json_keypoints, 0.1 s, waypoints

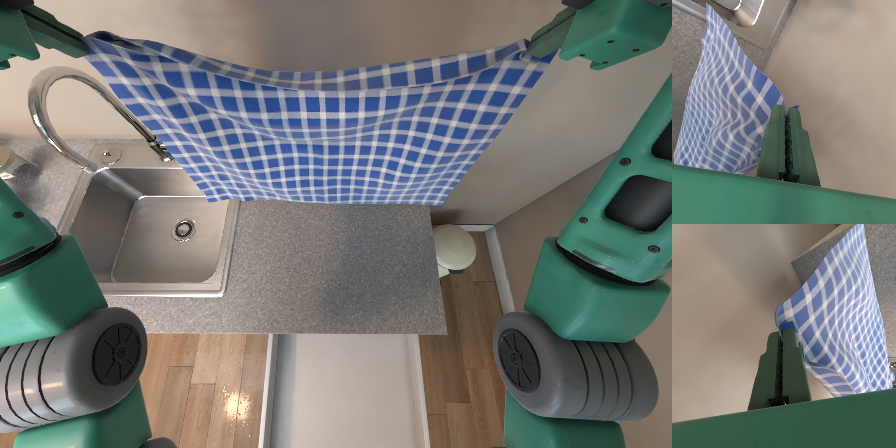R 588 -260 636, 55 0 -84, -81 27 -53, 3. L 591 333 634, 54 0 -84, 81 25 52, 3. Base. Head 0 69. Camera 256 0 854, 36 0 -93, 0 -100 0
{"right": {"points": [522.6, -260.1, 736.1, 597.4, -263.4, 641.6, 579.1, -257.3, 629.7]}, "left": {"points": [525.9, 333.6, 734.9, 600.2, 336.0, 640.1, 581.5, 330.2, 628.1]}, "base": [0.0, 0.0, 0.000], "head": [-0.002, 1.201]}

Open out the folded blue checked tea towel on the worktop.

{"right": {"points": [522.0, -260.4, 735.6, 598.0, -264.1, 642.0, 577.5, -257.3, 628.5]}, "left": {"points": [526.0, 334.2, 734.9, 601.3, 336.9, 640.7, 580.8, 330.5, 627.5]}, "base": [0.6, -0.1, 0.000], "head": [-0.009, 1.200]}
